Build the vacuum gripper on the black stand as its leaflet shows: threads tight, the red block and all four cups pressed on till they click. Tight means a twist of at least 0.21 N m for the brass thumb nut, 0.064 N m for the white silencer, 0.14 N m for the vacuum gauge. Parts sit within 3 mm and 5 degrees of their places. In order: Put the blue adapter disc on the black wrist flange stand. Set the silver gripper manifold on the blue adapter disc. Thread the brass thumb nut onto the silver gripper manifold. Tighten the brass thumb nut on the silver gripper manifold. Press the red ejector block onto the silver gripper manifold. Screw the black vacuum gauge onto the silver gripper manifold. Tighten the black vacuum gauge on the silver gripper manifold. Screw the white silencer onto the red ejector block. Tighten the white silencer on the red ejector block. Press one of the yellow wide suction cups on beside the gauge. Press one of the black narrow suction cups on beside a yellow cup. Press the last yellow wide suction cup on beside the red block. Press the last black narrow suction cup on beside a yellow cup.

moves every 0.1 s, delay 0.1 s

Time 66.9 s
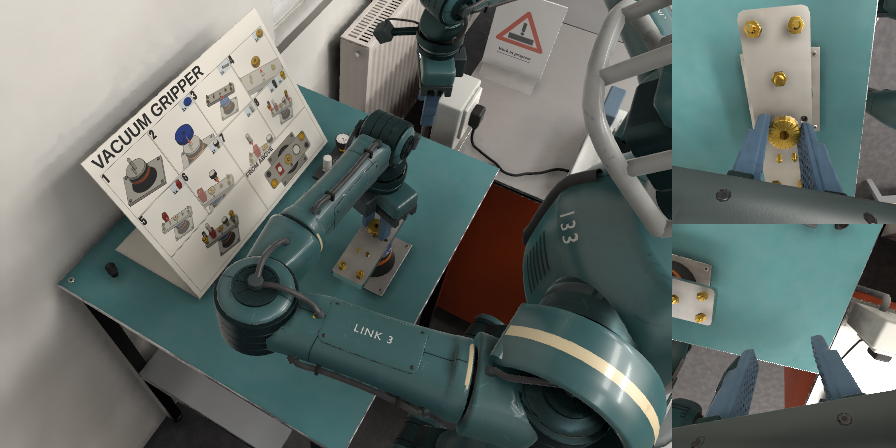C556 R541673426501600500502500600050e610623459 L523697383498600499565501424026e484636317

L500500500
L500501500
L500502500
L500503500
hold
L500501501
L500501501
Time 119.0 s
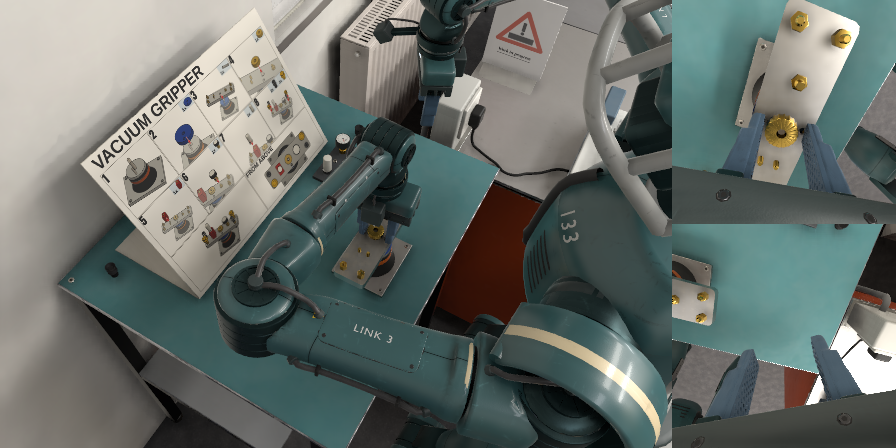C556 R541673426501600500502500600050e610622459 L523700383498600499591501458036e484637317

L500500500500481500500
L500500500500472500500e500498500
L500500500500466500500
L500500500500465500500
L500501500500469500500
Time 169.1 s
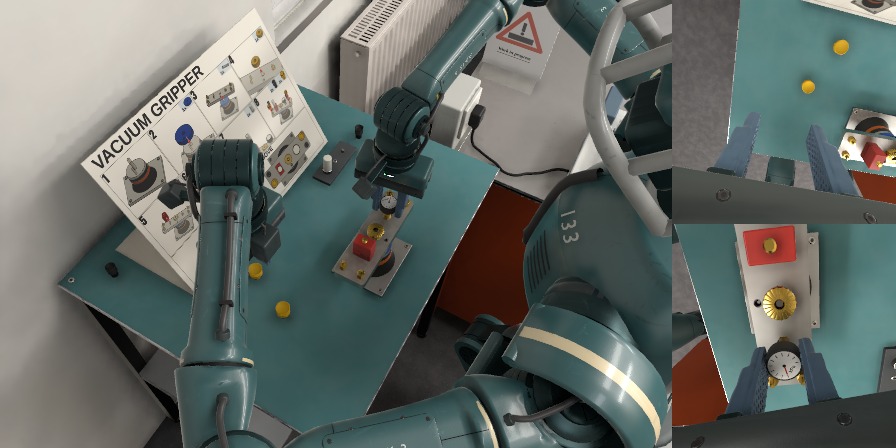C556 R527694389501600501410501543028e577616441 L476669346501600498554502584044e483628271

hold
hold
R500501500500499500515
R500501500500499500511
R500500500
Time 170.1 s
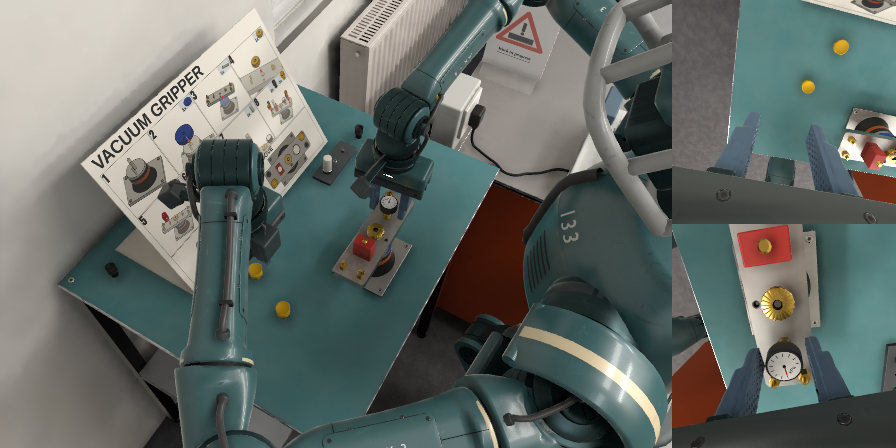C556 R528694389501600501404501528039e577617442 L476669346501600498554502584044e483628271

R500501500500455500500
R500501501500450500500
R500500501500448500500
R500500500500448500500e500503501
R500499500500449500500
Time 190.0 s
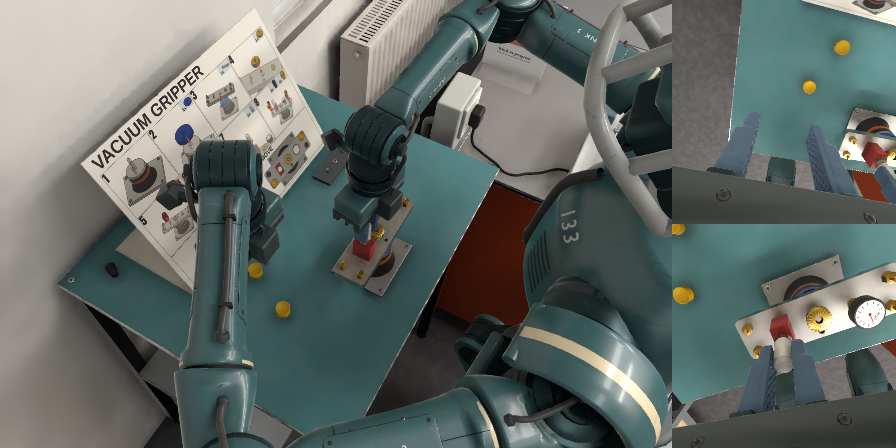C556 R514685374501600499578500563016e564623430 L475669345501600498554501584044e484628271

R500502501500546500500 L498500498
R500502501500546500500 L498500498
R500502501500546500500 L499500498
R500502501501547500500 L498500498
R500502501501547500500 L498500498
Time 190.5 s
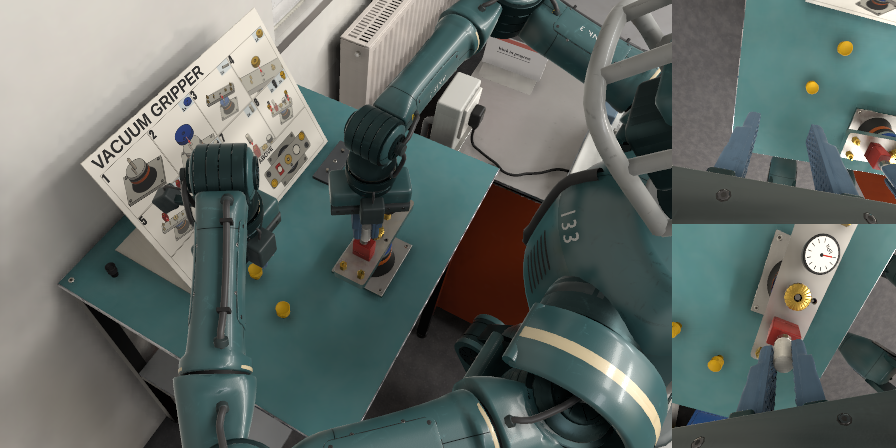C556 R515685375499600499598501483016e565620430 L475669344501600498554501584044e484629270

R500502501500547500500e501490497 L498500498
R500502501500546500500 L498500498
R500502501501546500500 L498501497
R500502500501546499500 L498501497
R500502500500546500500 L498500498
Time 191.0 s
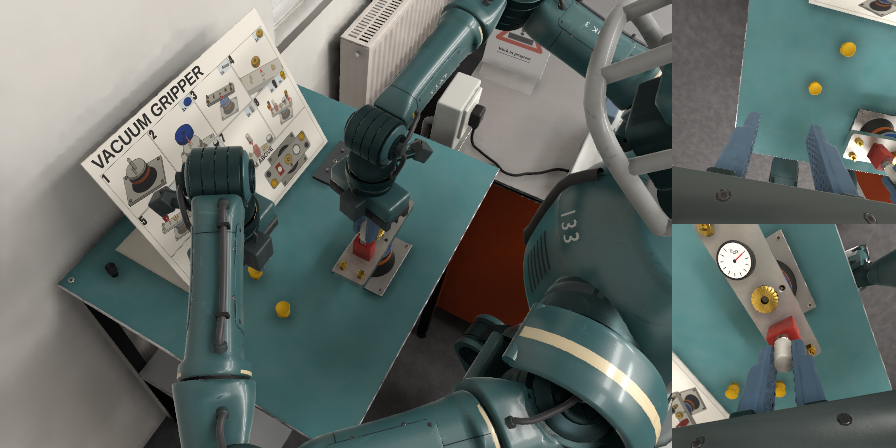C556 R517685375499600500551500414016e565616428 L474669342501600498554501584044e484629268

R501502500500546500500 L498500499
R501502500500547500500 L498500499
R500502500500546499500 L498500498
R500502500500545499500e501488494 L498500498
R501502500500546500500 L498500498
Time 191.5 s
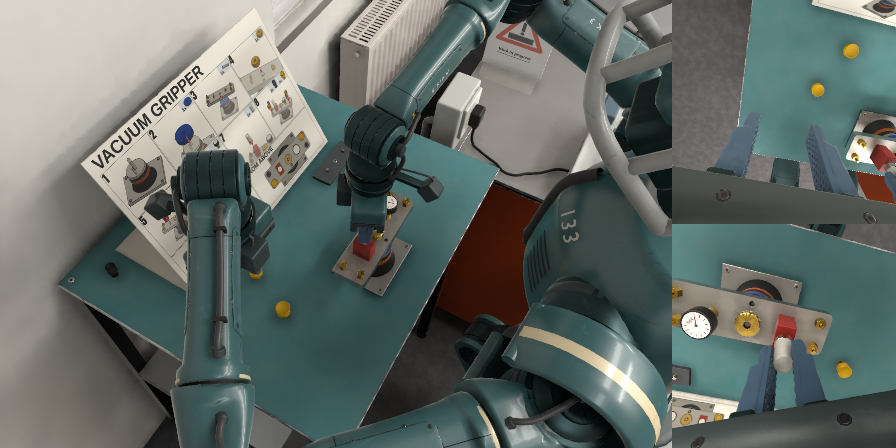C556 R519685374499600500477500403016e566611426 L473669342501600498554501584044e485629268

R501502500501546500500
R501502500500546500500 L499500499
R500502500500545500500 L499500499
R500502500500546499500 L499500499
R501502499500546499500 L499500499
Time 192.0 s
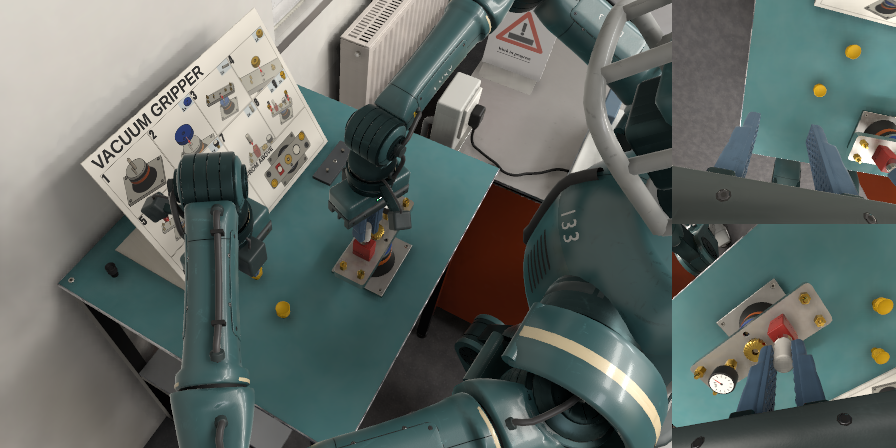C556 R518685372500600501408501461016e566605423 L472669341501600498554502584044e485629267

R501502499500546500500 L499500499
R501502500500545500500
R500502500500537500500
R500502500500526500500
R500502500500514500500
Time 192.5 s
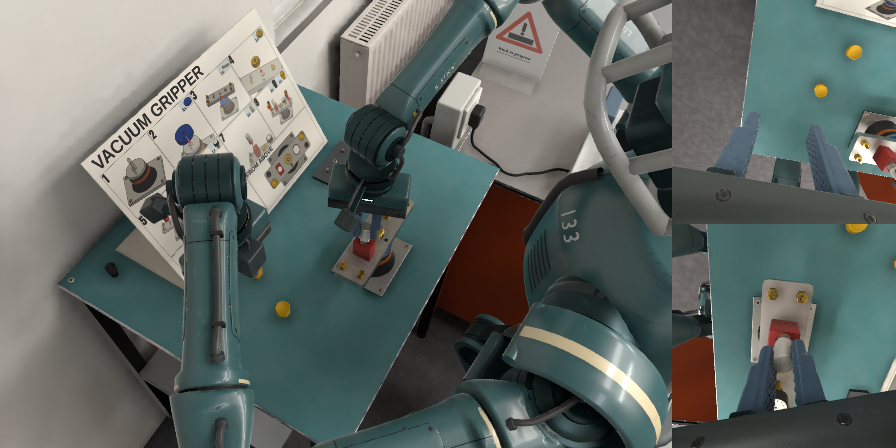C556 R517685371501600501405500530016e567600419 L472669341501600498554502584044e485629267

hold
hold
R500502500500500500514
R500502500500500500512
hold
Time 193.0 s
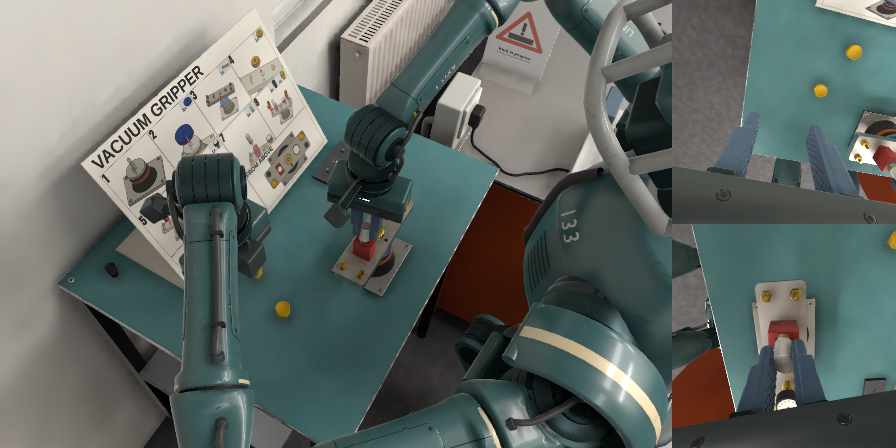C556 R517686371501600501406500534020e567600419 L472669341501600498554502584044e485629267

hold
R500500499500498500500 L500500499
R500500499500490500500
R500500500500480500500
R500500500500468500500
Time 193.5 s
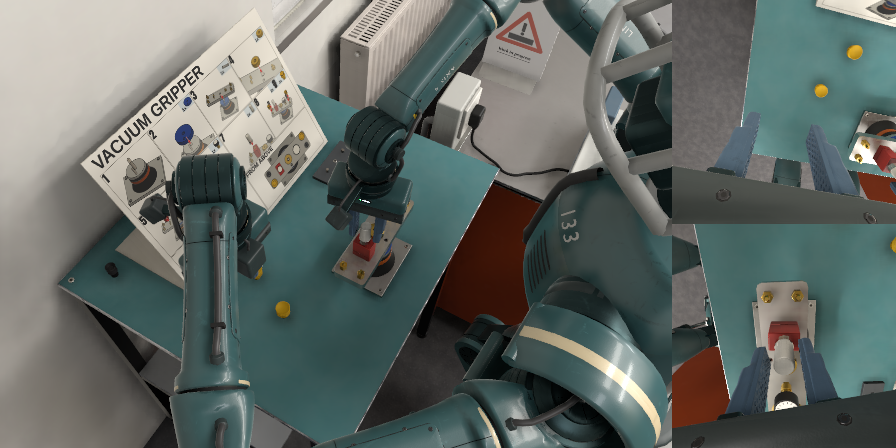C556 R517686371501600501403500524028e567601420 L472669340501600498554502584044e485629267

R500500500500457500500
R500500500500453500500
R500500500500452500500
R500500500500452500500
R500500501500452500500
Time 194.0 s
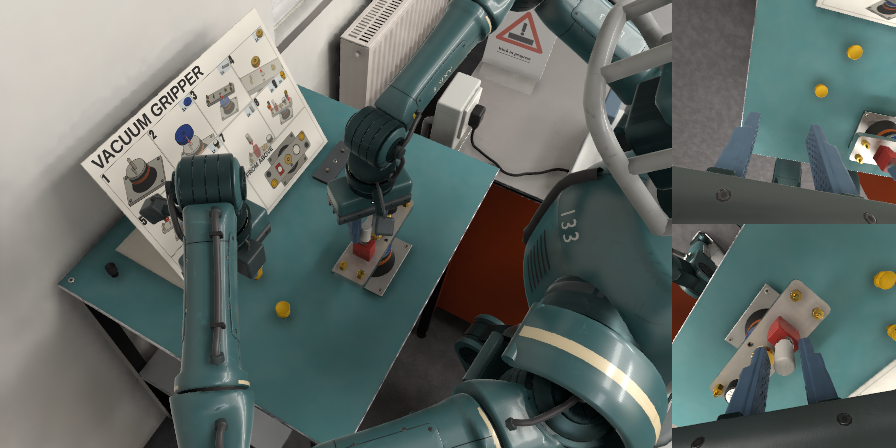C556 R519686372500600501416500446028e566608425 L472669341501600498554502584044e485629267

R500501501500452500500
R500501500500452500500e499508504
R500500499500452500500
R500500499500452500500
R500500501500452500500
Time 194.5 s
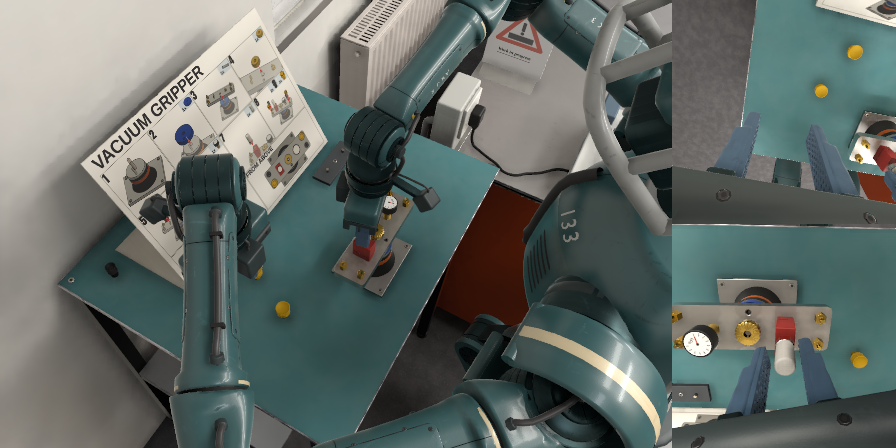C556 R519686374499600501491501400028e565613427 L472669340501600498554501584044e485629267

R500500500500452500500
R500500500500452500500
R500499500500452500500
R500499500500452500500
R500500500500452500500
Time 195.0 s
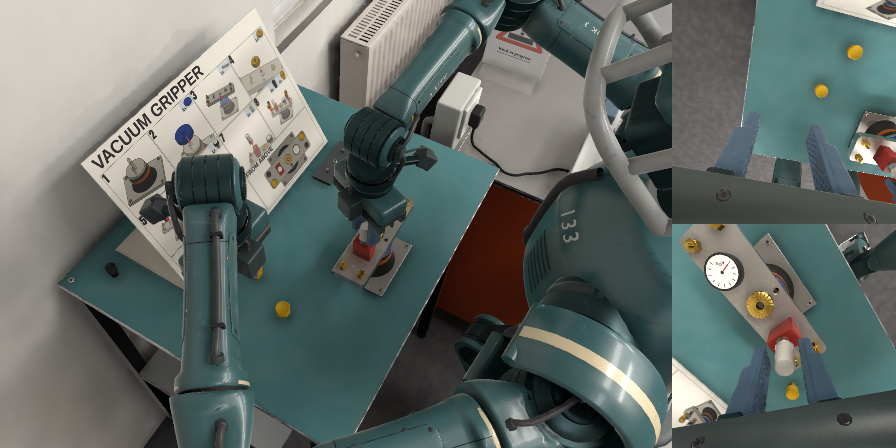C556 R517685376499600500573501431028e565618429 L472669341501600498554502584044e485629267

R500501500500452500500e500505502
R500501500500451500500
R500500500500452500500
R500500500500451500500
R500500500500451500500
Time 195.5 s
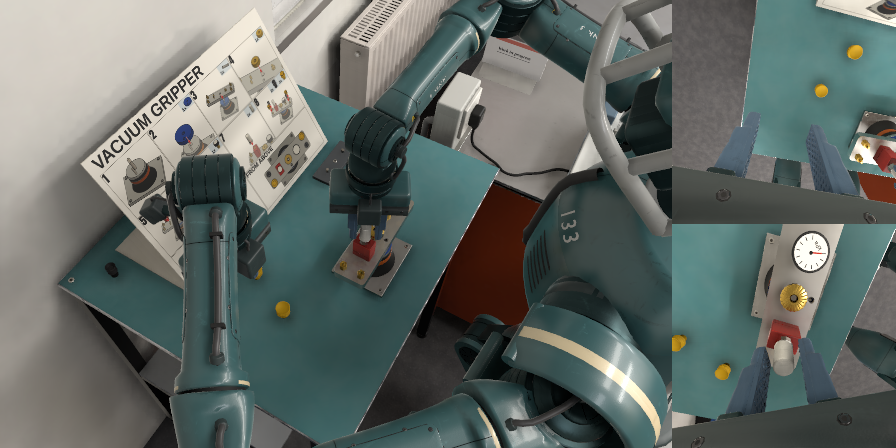C556 R515686375499600499599501515028e564622430 L472669340501600498554502584044e485629267

R500500500500452500500
R499500500500452500500
R499500499500451500500
R500500500500451499500
R500500500500451500500e500503501
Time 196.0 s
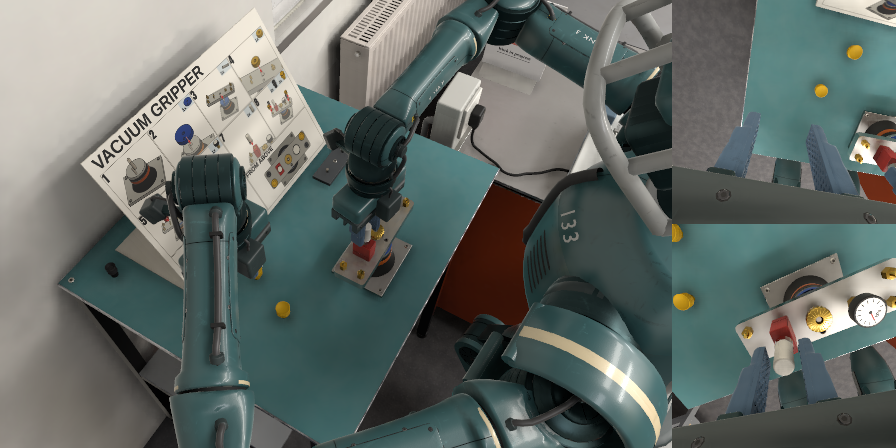C556 R514686373501600499549501587028e564626431 L472669341501600498554502584044e485629267

R500500500500452500500
R500500500500452500500
R500500500500452500500
R500500500500453500500
R501500500500461500500
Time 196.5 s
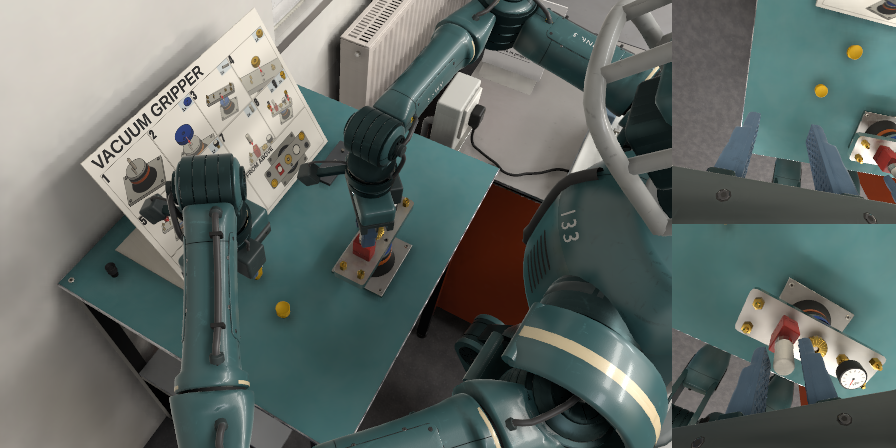C556 R515686371501600500462501592028e564628431 L472669341501600498554502584044e485629267

R501500500500473500500
R500500500500486500500
R500500500
hold
R500500500500500500495
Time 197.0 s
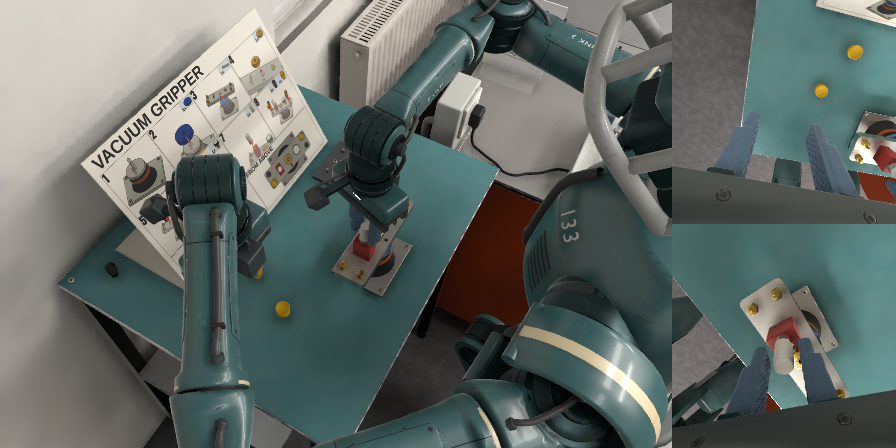C556 R516686371501600500433501574028e564629432 L472669341501600498554502584044e485629267

hold
R500500500500500500495
R500500500500501500495
hold
R500500500500500500495
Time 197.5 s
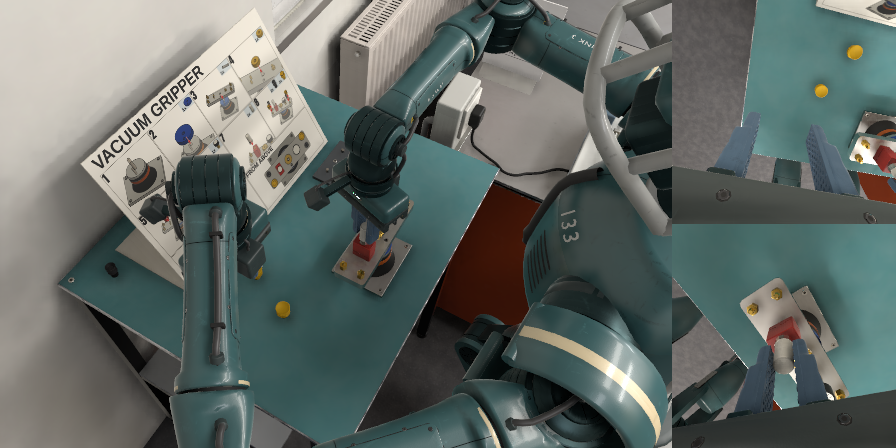C556 R516686371501600500433501575018e564629432 L472669341501600498554502584044e485629267

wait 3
R500500500500500500495
hold
hold
R500500500500509500500
R500500500500520500500
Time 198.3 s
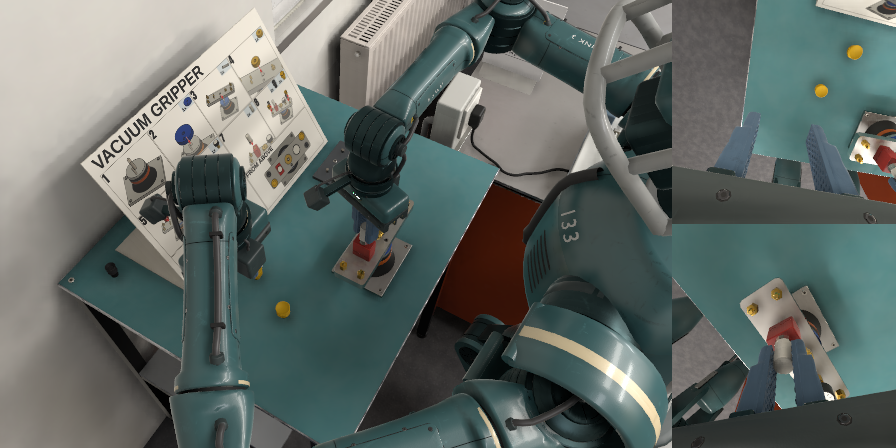C556 R516686371501600500437501578016e564629432 L472669341501600498554502584044e485629267

R500500500500532500500
R500500500500541500500e501494500
R500500501500545500500
R500501501500546500500
R500501501500547500500
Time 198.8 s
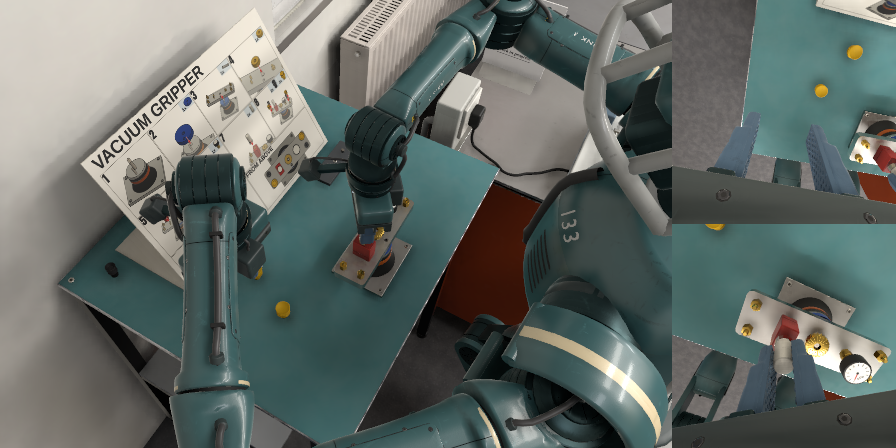C556 R514686372501600499514501599016e564627431 L472669340501600498554502584044e485629267

R500501501501547500500
R500501501501546499500e500491497
R500500501500546499500
R500501501500546500500
R500501501500546500500
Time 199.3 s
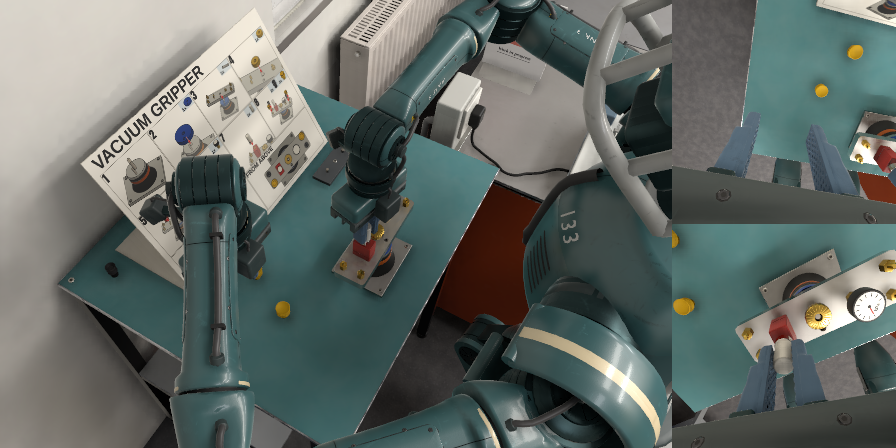C556 R514686374500600498584501554016e564623431 L472669340501600498554501584044e485629267

R500501501500546500500
R500500501500546500500
R500500500500545500500
R500501500500545500500
R500501500500546500500
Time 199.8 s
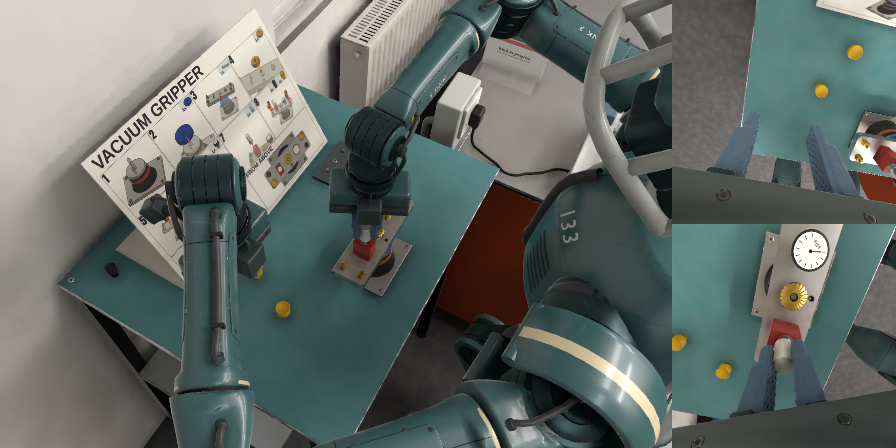C556 R516686375499600499596501471016e565621430 L472669341501600498554502584044e485629267

R500501500500547500500e500490496
R500501500500545499500
R500501500500545500500
R501501500500545500500
R501501500500546500500
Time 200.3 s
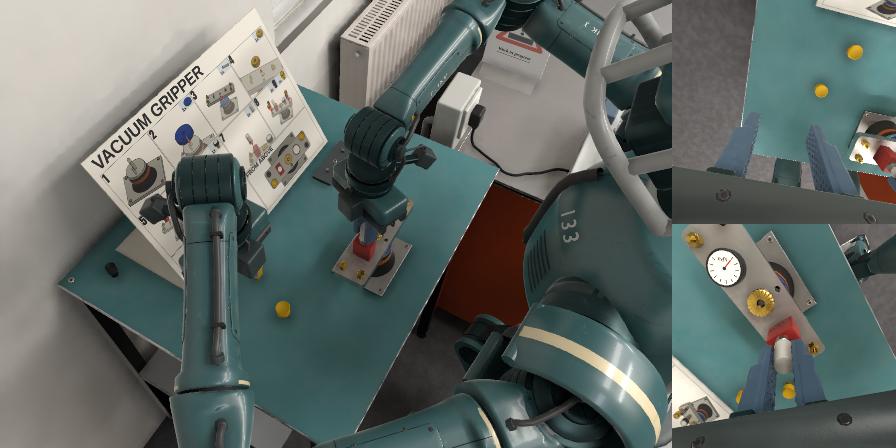C556 R518686375498600500549501413016e565616429 L472669341501600498554502584044e485629267

R501501500500547500500
R501501500500546499500
R500501500500545499500e501488494
R500501500500545500500
R500501500500546500500
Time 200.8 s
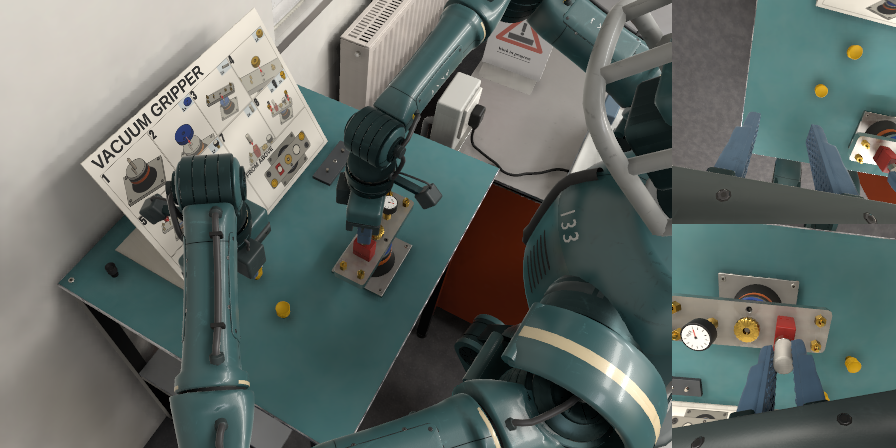C556 R519686373499600501457500410016e566611426 L472669340501600498554502584044e485629267

R500501501500546500500
R500501500500546500500
R500501500500546500500
R500501500500545500500
R500501500500545500500
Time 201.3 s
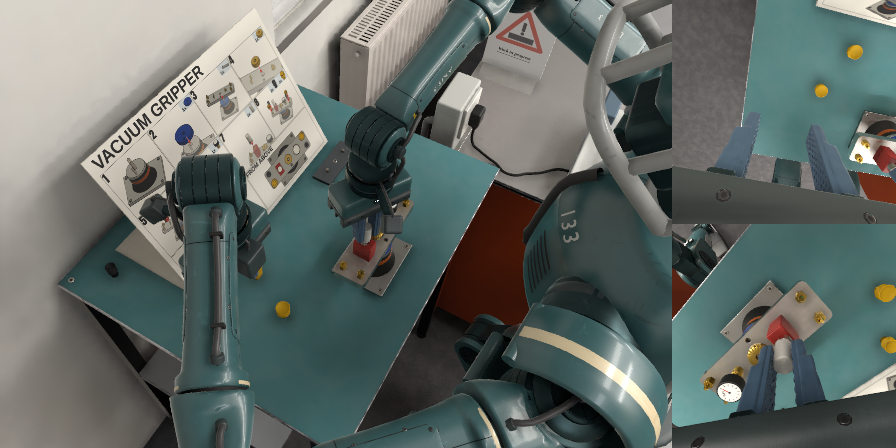C556 R518686371500600501403500474016e566606423 L472669341501600498554502584044e485629267

R500501500500546500500
R500502500500544500500
R500501500500537500500
R500501500500526500500
R500501500500514500500
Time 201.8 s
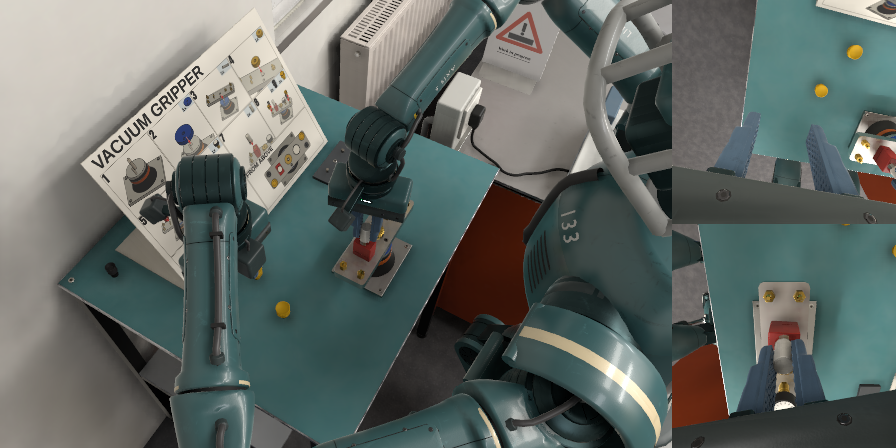C556 R517686371501600501407500538016e567600420 L472669340501600498554502584044e485629267

hold
hold
R500501500500499500514
R500501500500499500512
hold
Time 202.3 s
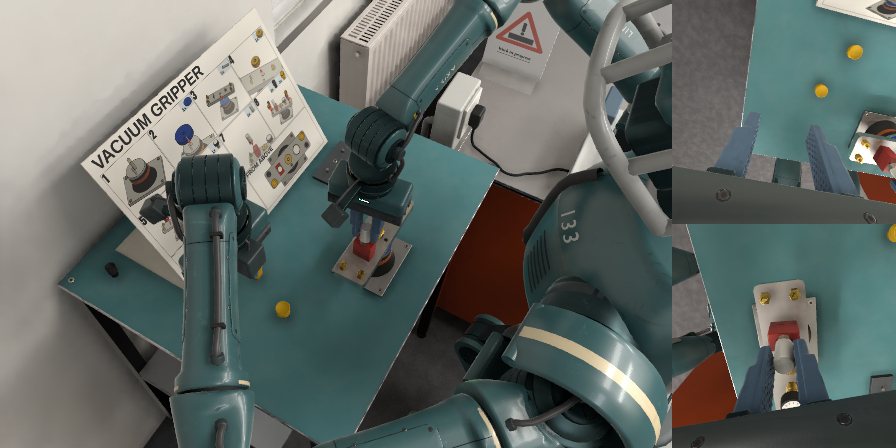C556 R517686371501600501408500539028e567600419 L472669341501600498554502584044e485629267

R499500500500500500500
R499500500500498500500
R500500500500490500500
R500500500500480500500
R500500500500467500500
